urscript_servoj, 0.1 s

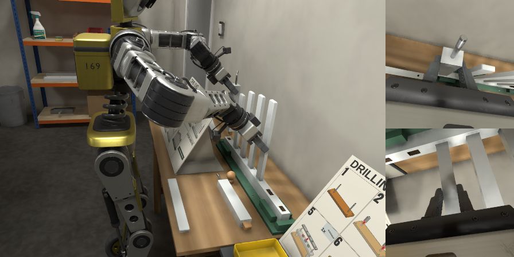R joints 66 80 -89 129 -152 52 71, 449 -304 182, 71 2 -70, -2 100 0, 29. L joints 87 16 -90 117 -137 99 99, 450 -2 276, 71 1 -71, 1 -100 0, 36. Torso joints 479. Base. Camera 43 -1019 588, 22 88 -41, 98 -21 5
servoj([1.1479, 1.3999, -1.5561, 2.2572, -2.6576, 0.9001, 1.2473]) # right
rq_move(188) # right
servoj([1.5184, 0.2728, -1.5735, 2.0480, -2.3980, 1.7259, 1.7213]) # left
rq_move(173) # left
set_torso([0.479])
set_base([0.000, 0.000, 0.0000])

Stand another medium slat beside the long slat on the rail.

servoj([1.1911, 1.3973, -1.6130, 2.2550, -2.6743, 0.8943, 1.2663]) # right
rq_move(255) # right
servoj([1.5216, 0.2723, -1.5699, 2.0497, -2.3946, 1.7294, 1.7204]) # left
rq_move(196) # left
set_torso([0.478])
